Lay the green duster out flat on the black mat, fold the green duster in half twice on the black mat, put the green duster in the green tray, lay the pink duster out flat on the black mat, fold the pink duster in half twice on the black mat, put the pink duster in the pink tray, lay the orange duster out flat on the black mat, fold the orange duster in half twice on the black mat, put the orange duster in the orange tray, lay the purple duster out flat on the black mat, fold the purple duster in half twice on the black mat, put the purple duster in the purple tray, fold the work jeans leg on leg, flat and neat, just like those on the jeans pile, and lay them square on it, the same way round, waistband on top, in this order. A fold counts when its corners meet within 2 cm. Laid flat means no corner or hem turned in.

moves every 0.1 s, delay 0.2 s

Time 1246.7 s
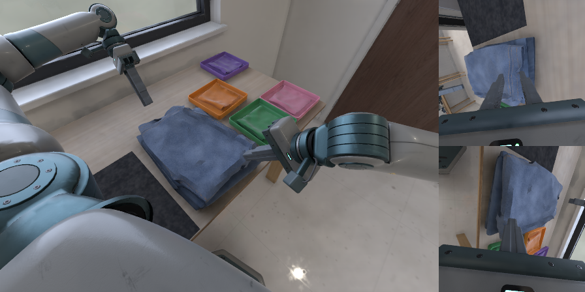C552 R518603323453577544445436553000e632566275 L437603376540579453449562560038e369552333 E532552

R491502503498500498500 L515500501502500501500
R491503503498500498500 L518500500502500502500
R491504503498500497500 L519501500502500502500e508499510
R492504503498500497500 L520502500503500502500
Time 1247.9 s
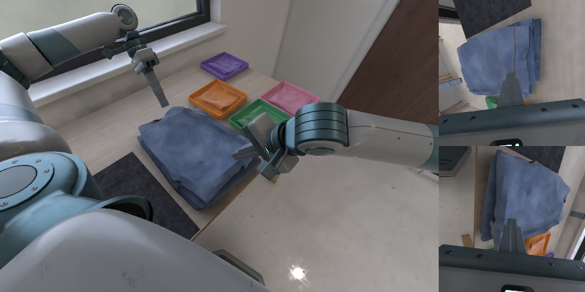C552 R511609327459583538440444557000e621565285 L452606376536583458446555563000e375554339 E532552

R499512499 L511512497502500501500
R500513499 L506515498
R501513499 L502516498
R502512499 L500517499
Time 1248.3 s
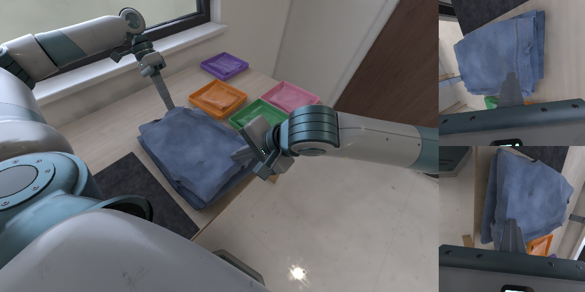C552 R510612327459583538440445558000e620568285 L457609376535585459445553564000e376555340 E532552

R501512498 L499517499
R501510498 L499514500
R500507498 L500511500
R500504499 L500506500
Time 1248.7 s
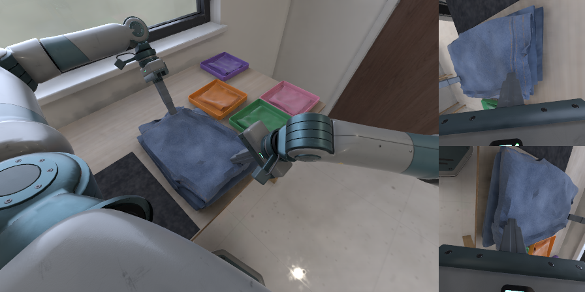C552 R510616327459583538440445558000e621571284 L457615376535585460445553565000e376556340 E532552

hold
L500501499
hold
hold
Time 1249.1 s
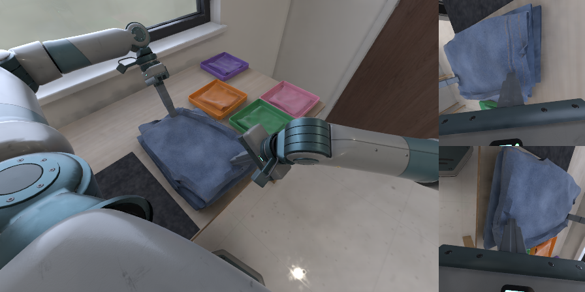C552 R510618327459583538440444558000e621572284 L457617376535585460445553565000e376556340 E532552

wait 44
R500502499 L500501498
R500503499 L500503498
R500505499 L500505499
L501505499
R500504498
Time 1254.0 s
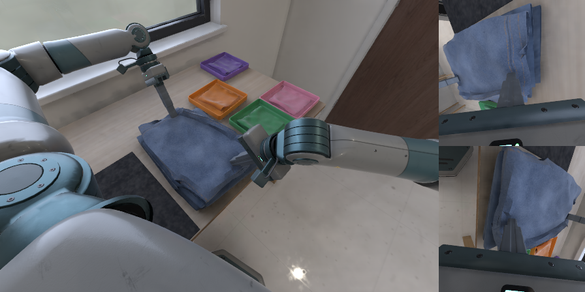C552 R510618327459583538440444558000e621572284 L457618376535585460445553565000e376556340 E532552

L501502499
hold
hold
hold
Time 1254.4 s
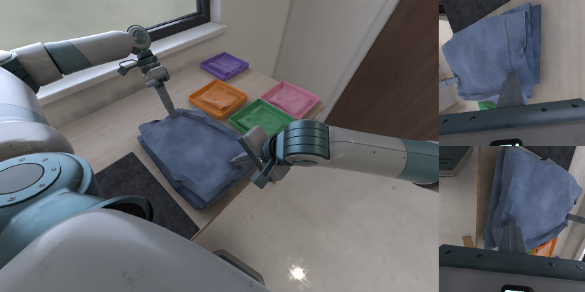C552 R510619327459583538440444557000e621573284 L457619376535585460445553565000e377557341 E532552

R501496499 L500495499
R501490499 L500488499
R501483499 L500480499
R502478499 L500474499
R503474498501500501500 L499471500499500500500e501491503
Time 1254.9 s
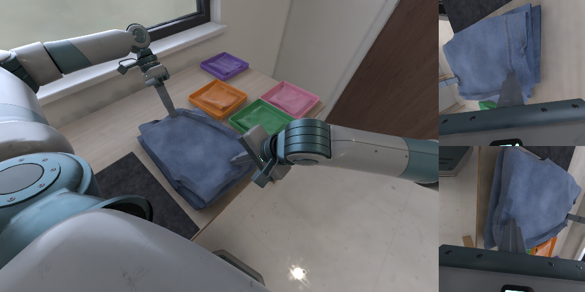C552 R510617327459583538440445558000e621571284 L457616376535585460445553564000e376556340 E532552

R505473497502500502500 L497471503499500499500
R509476494503500503500 L492474508498500498500
R513479491504500504500 L489477513497500498500
R516483488504500504500 L486481517497500498500
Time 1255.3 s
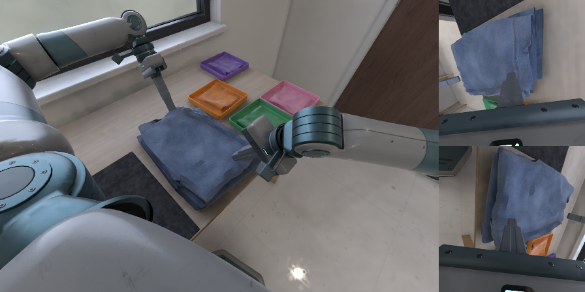C552 R512608327458582539441443557000e623566284 L456607377535584459446554564000e376553340 E532552

R517487487504500504500 L485484519497500498500
R515491488504500504500 L487489516498500498500
R511494490 L489493512
R507496493 L493496506499500499500
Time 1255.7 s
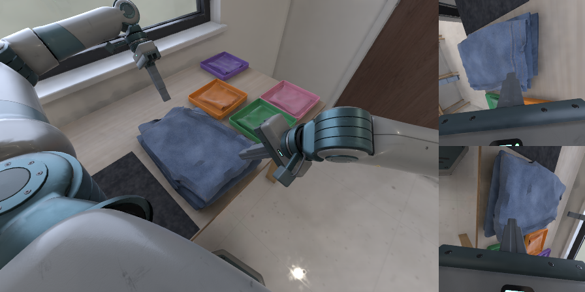C552 R517604323455578543444438554000e630566277 L451602383538582456447558562000e378553342 E532552

hold
hold
hold
hold
